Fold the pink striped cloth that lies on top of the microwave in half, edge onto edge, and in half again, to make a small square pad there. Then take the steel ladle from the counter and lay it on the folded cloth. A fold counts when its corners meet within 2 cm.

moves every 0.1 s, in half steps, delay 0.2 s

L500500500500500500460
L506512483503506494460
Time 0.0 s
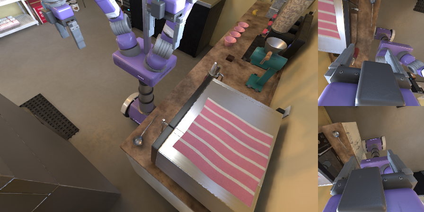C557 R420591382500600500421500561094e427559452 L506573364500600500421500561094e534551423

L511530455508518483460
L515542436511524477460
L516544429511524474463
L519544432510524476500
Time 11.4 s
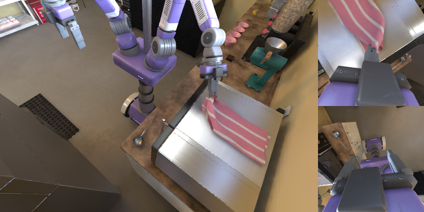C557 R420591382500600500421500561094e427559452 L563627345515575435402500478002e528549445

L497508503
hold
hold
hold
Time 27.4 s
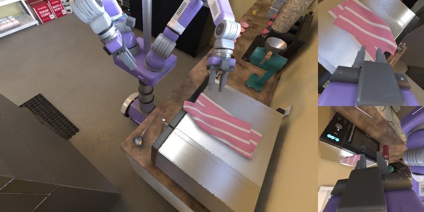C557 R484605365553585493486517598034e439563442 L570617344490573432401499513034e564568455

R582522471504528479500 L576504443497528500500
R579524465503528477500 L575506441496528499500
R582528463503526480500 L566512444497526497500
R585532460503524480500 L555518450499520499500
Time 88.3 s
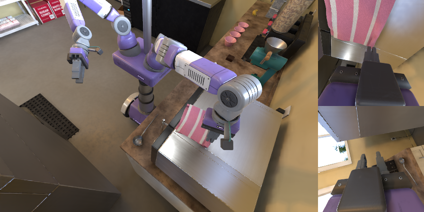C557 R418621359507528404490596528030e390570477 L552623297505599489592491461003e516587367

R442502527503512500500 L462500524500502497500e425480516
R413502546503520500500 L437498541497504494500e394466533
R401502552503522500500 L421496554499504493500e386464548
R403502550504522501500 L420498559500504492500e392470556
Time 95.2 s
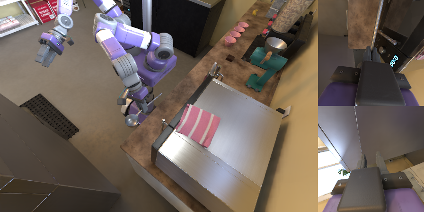C557 R370622383472534410500594535030e396565500 L490637338527594480577466446007e444591418

L520408491500506500500
L541420487500508500500
L566448481500512500500
L585474474500516500500
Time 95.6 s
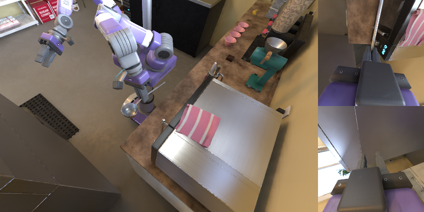C557 R370622383472534410501594535030e396565500 L495617337526594479575466443007e451581416

L593492471500516500500
L595500472499516499500
L593504474499516499500e551474460
L593504474500514500500
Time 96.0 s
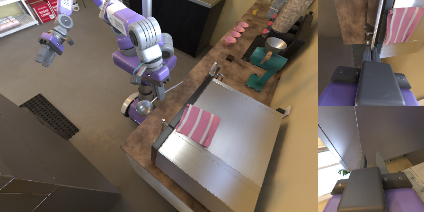C557 R370622383472534410500594535030e396565500 L512613332523594476568467435007e463573408

L595504472500514500500
L595504472497516500500
L593504474497516500500
L590506477500516500500
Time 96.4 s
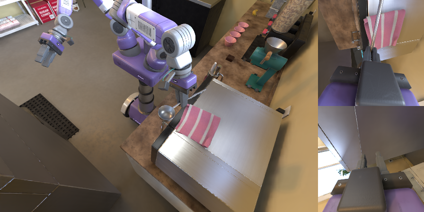C557 R370622383472534410501594535030e396565500 L536615325520594473559467426007e477567399

L580510478500514500500
L566514481499510499500
L540524488499506499500
L516530496
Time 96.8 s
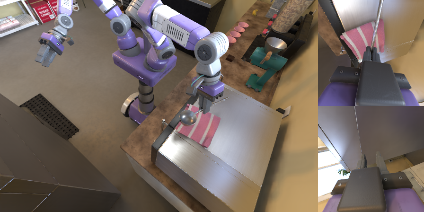C557 R371622383472534410500594535030e396565500 L553617320517594472552467421007e493564392

L503520500
hold
hold
hold
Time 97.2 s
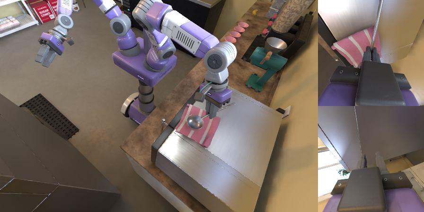C557 R370622383472534410501594535030e396565500 L557621319517594471550466420007e495565391

L499514501
L499526501e493508493
L500528500
L500524500
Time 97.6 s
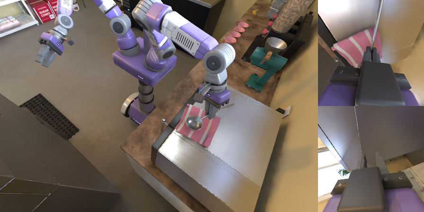C557 R370622383472534410501594535030e396565500 L556624320517594471550466420007e494565390

L499518501
L499514501
L499510501
L500508500
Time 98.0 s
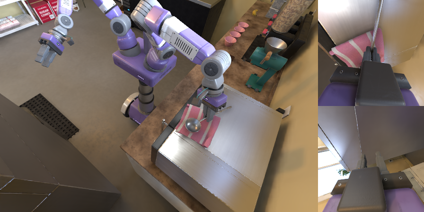C557 R370622383472534410500594535030e397565500 L556629320517594471550466420007e493566389

L500504500
hold
hold
L500500500500500500523
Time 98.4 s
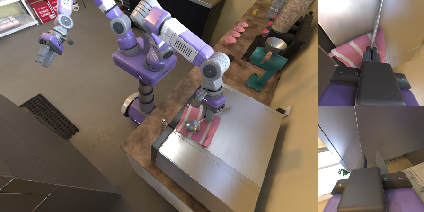C557 R370622383472534410501594535030e397565500 L556630320517594471550466420007e493566389

L500500500
hold
hold
hold
hold
